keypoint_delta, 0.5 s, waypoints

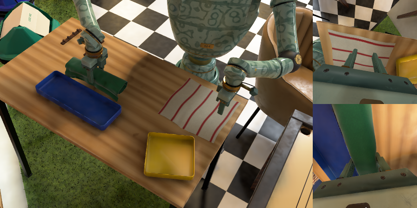R -176 1056 1059, 1 100 0, 52 0 85, 58. L 343 1044 905, 0 100 0, -57 0 -82, 45. Base. Camera 1127, 5 75 65, 100 -7 0

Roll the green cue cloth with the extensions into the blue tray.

R466500537499500508500500493 L455499504495501503502501498 B502518535
